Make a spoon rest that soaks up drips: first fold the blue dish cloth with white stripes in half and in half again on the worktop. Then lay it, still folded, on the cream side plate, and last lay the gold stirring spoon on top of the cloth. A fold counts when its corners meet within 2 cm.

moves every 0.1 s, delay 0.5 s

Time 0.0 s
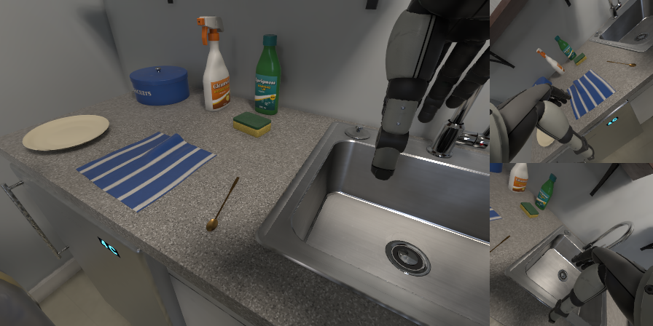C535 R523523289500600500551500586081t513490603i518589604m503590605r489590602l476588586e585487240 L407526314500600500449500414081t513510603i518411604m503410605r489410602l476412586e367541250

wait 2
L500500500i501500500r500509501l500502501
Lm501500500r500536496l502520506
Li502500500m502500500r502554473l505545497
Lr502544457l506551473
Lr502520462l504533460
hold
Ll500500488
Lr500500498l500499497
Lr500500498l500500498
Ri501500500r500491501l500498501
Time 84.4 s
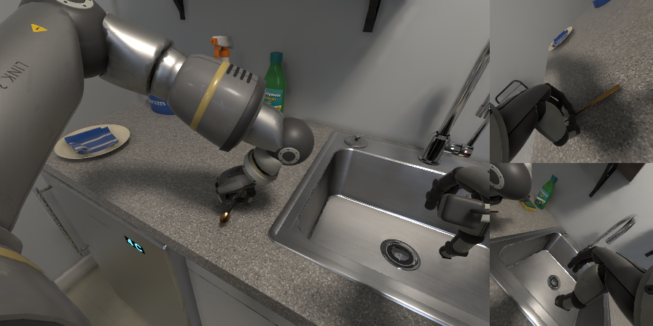C535 R554558296506598517535482592051t512507604i520571605m506571605r492534555l482532550e613524226 L489590340500600501595500470000t514468590i517456591m505463555r491465549l482466545e442510326

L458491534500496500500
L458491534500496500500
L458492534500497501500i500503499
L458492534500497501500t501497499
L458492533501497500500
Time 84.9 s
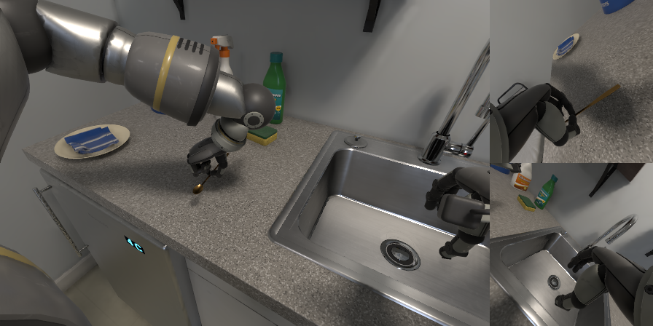C535 R554558296506598517535482592051t512507604i520571605m506571605r492534555l482532550e613524226 L471582353500600500596500474000t514468590i517456591m505463555r491465549l482466545e423510322

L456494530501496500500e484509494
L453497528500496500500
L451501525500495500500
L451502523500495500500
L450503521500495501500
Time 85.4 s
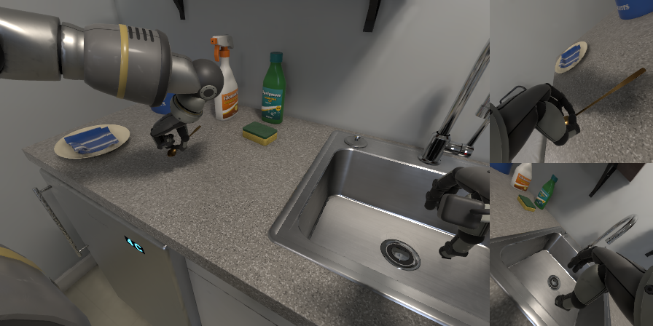C535 R554558296506598517535482592051t512507604i520571605m506571605r492534555l482532550e613524226 L448578371500600499598500480000t515467590i516457591m505463555r491465549l482466545e412512317

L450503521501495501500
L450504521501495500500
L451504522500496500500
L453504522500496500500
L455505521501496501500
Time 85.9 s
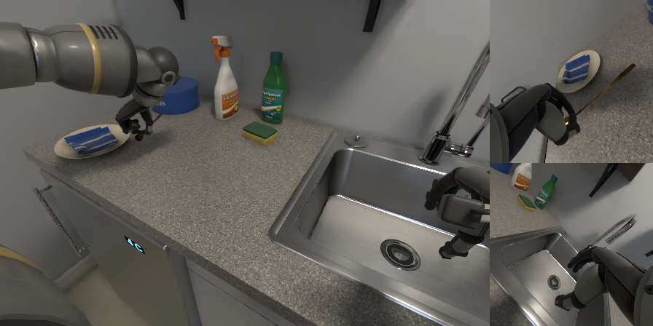C535 R554558296506598517535482592051t512507604i520571605m506571605r492534555l482532550e613524226 L423577385501600499599499488000t515467590i516457591m505462555r491465549l482466545e407517315

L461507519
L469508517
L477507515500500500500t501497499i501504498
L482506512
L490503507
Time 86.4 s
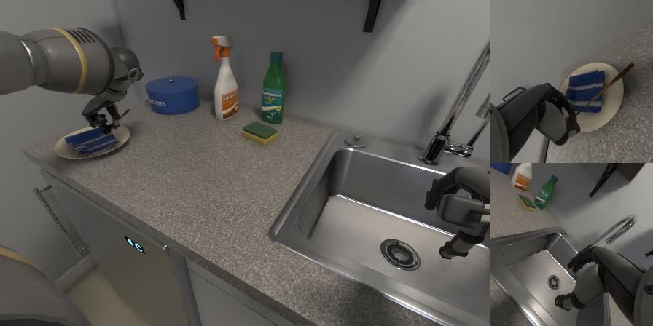C535 R554558296506598517535482592051t512507604i520571605m506571605r492534555l482532550e613524226 L397579396501600499600499497000t515467590i516457591m505462555r491465549l482466545e410521318

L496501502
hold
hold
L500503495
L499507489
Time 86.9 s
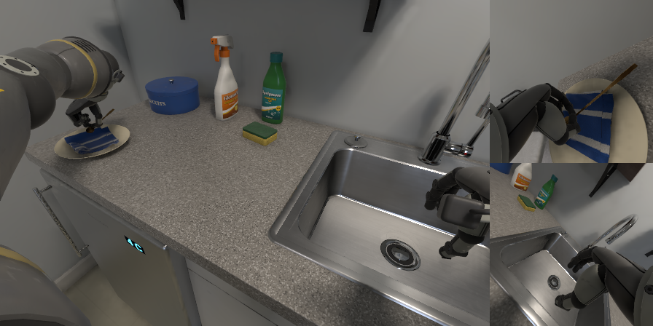C535 R554558296506598517535482592051t512507604i520571605m506571605r492534555l482532550e613524226 L383583404501600499600499498000t516467590i517458591m505462555r491465549l482466545e421532325

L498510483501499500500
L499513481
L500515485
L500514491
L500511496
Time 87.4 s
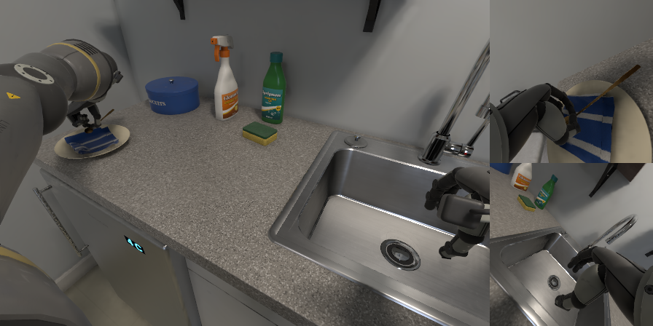C535 R554558296506598517535482592051t512507604i520571605m506571605r492534555l482532550e612524226 L382584402500600499600500498000t516467590i518458591m505462555r491465549l482466545e416529322

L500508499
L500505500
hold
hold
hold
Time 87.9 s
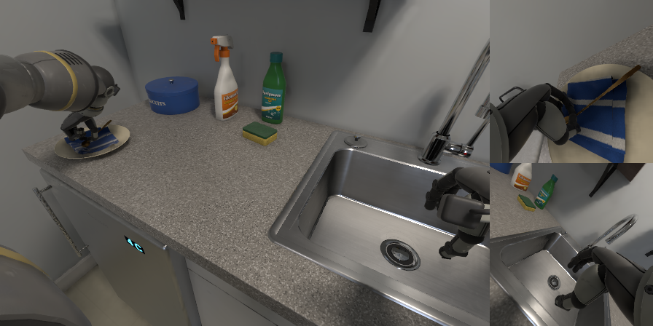C535 R554558296506598517535482592051t512507604i520571605m506571605r492534555l482532550e613524226 L382590396500600500600500499000t516467590i518458591m505462555r491465549l482466545e407527317

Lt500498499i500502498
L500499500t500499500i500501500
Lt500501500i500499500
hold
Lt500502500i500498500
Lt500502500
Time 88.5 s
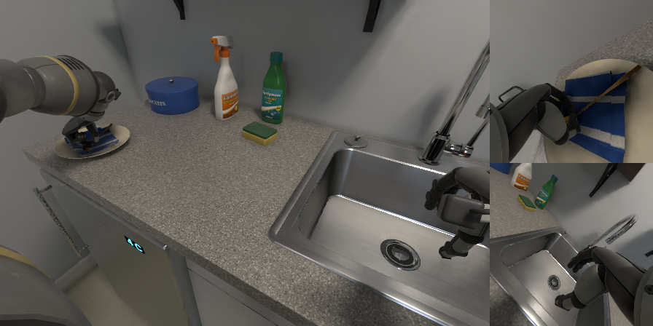C535 R554558296506598517535482592051t512507604i520571605m506571605r492534555l482532550e613524226 L382592395500600500600500499000t515467590i518458591m505462555r491465549l482466545e407528318

Lt500505500i500495500
Lt500509501i499490500m500501504r500500502l500500501
Lt499507500i498490500m500500505l500500503
Lm500501506
Lt499500499i498497500r500500502l500500502
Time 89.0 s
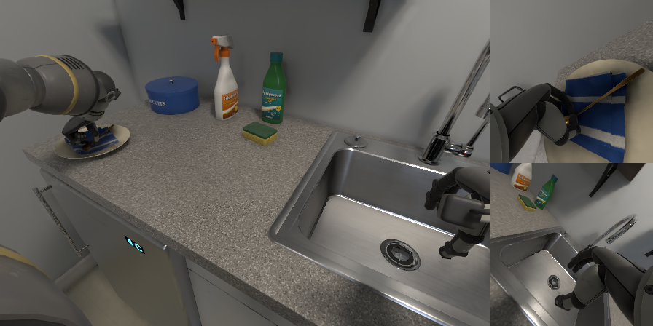C535 R554558296506598517535482592051t512507604i520571605m506571605r492534555l482532550e613524226 L382592395500600500600500499000t515469591i518456592m505462555r491465549l482466545e407527318

hold
Lm500500501r500500502l500500501
hold
Lr500500502
L500499500l501500501
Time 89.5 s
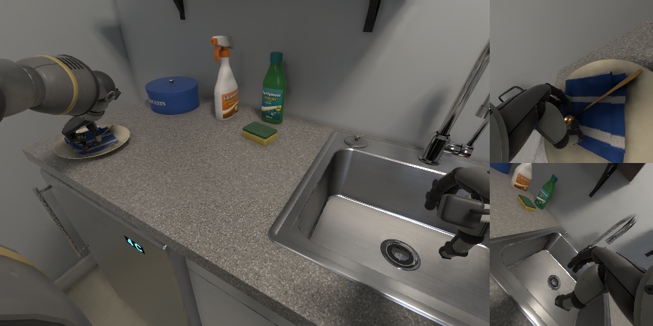C535 R554558296506598517535482592051t512507604i520571605m506571605r492534555l482532550e613524226 L382592395500600500600500499010t515477591i516446592m505463561r491465551l481466547e407527318

L500497500
L501494499r500501501
L501490498l500501501
L501486497
L502483494
L504482490
L507479483
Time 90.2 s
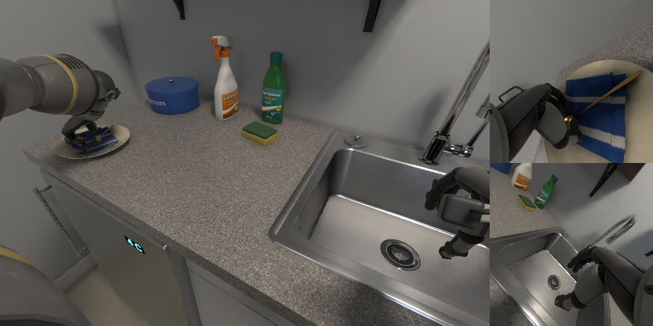C535 R554558296506598517535482592051t512507604i520571605m506571605r492534555l482532550e613524226 L382591395500600500600500499009t514476590i515445592m505464562r491465555l482466549e406527317

L511476472
L514474465e465509470
L515475463
L512480470
L507488483
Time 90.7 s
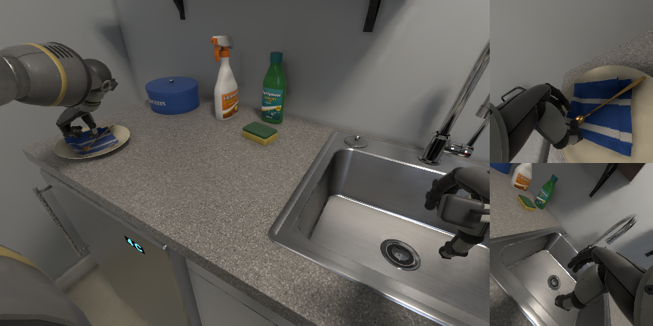C535 R554558296506598517535482592051t512507604i520571605m506571605r492534555l482532550e613524226 L384583392500600500600500499009t514476590i515445592m505464562r491466555l482467550e400523312

L503495492
L502497495
L502497495
L502497495
L502497495
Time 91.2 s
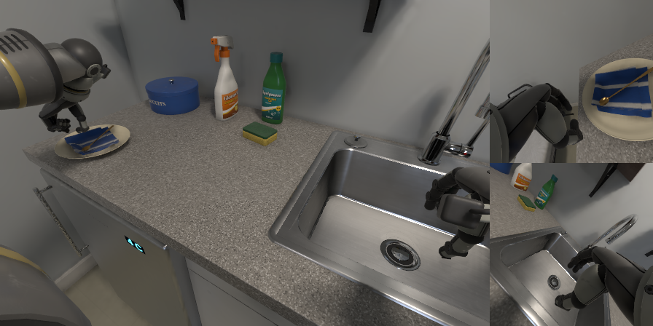C535 R554558296506598517535482592051t512507604i520571605m506571605r492534555l482532550e613524226 L390571376500600501600500499009t514476590i515445592m505464562r491466555l482467550e387529300

L502497496
L502497496
L502497495
L502497495
L502497495
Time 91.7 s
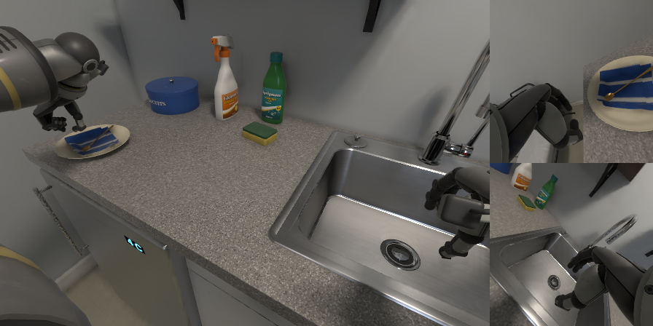C535 R554558296506598517535482592051t512507604i520571605m506571605r492534555l482532550e613524226 L392569373500600500600500499009t514476590i515445592m505464562r491466555l482467550e385531298

L502496495
L502496496
L501497496e499498498
L502497495e498497497
L504495493
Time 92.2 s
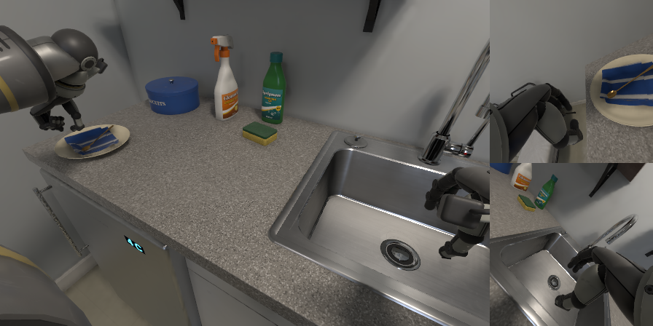C535 R554558296506598517535482592051t512507604i520571605m506571605r492534555l482532550e613524226 L393568371500600500600500499009t514476590i515445592m505464562r491466555l482467550e385533297

Re500500501 L505494491e497489495
Re500500502 L504494490e496481492
L502491487e495472489
L499490484e493473486
Le493478486
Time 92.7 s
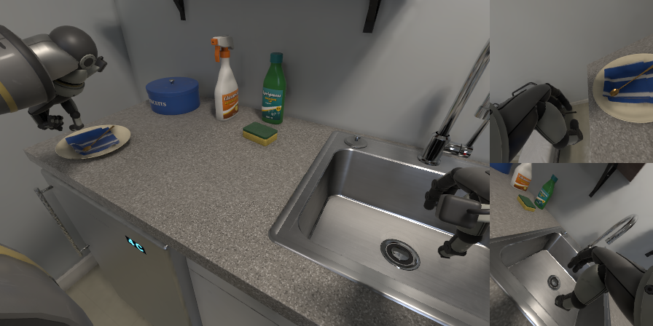C535 R555559297506598517535482592051t512507604i520571605m506571605r492534555l482532550e613524226 L394566369500600500600500499009t514476590i515445592m505464562r491466555l482467550e384534297

hold
L497501496
hold
hold
hold
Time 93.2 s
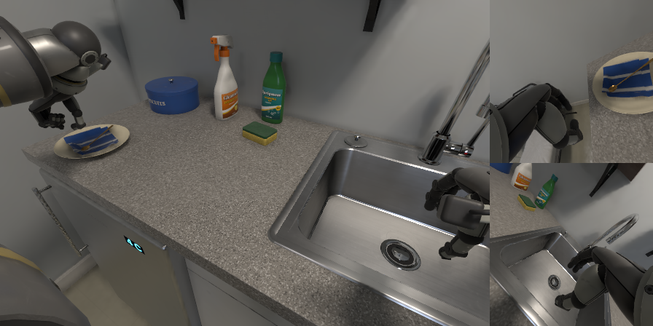C535 R554558296506598516535483592051t512507604i520571605m506571605r492534555l482532550e612523226 L397563365499600500600501498009t514476590i515445592m505464562r491466555l482467550e382525293

hold
hold
hold
hold
hold
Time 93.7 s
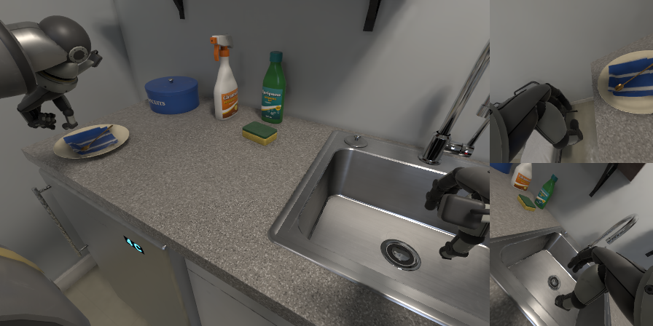C535 R554558296506598517535482592051t512507604i520571605m506571605r492534555l482532550e613523226 L395562363500600500600500499009t514476590i515445592m505464562r491466555l482467550e382524292

hold
hold
hold
hold
hold
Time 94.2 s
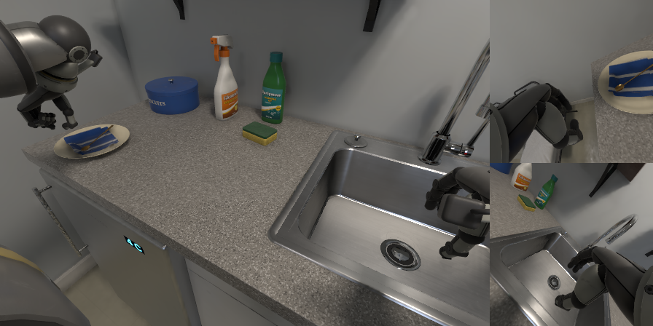C535 R554558296506598517535482592051t512507604i520571605m506571605r492534555l482532550e613523226 L395562363500600500600500499009t514476590i515445592m505464562r491466555l482467550e382524292

hold
hold
hold
hold
hold
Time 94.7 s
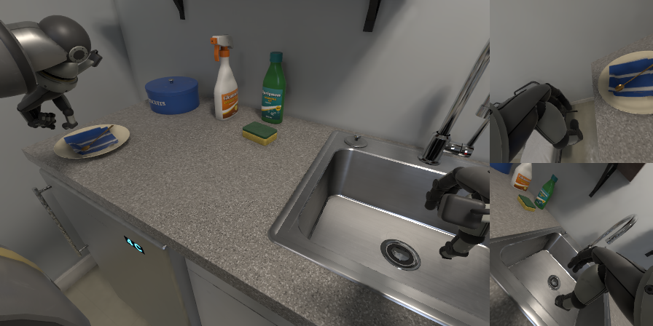C535 R554558296506598517535482592051t512507604i520571605m506571605r492534555l482532550e613523226 L395562363500600500600500499009t514476590i515445592m505464562r491466555l482467550e382524292

done
